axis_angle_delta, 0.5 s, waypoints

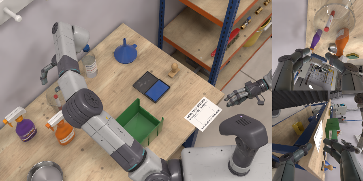R 470 -112 925, -32 90 -28, -10 27 96, 30, tips 0 -24 146, 12 23 146, -12 23 146. L 488 650 1140, -47 55 -69, -50 -81 -31, 40, tips 0 29 146, 12 -28 147, -12 -28 147. Camera -355 321 2529, 50 -1 -87, -5 -100 -2

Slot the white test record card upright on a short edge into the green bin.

right position: -0.1 0.2 -0.8; rotation: 0.93 0.37 0.00 2.2; gripper: 3.0; thumb: 0.0 0.0 -0.1; index: 0.0 0.0 0.0; middle: 0.0 0.0 0.0
left position: 0.0 0.0 0.0; gripper: 4.0; thumb: 0.0 0.0 0.0; index: 0.0 0.0 0.0; middle: 0.0 0.0 0.0
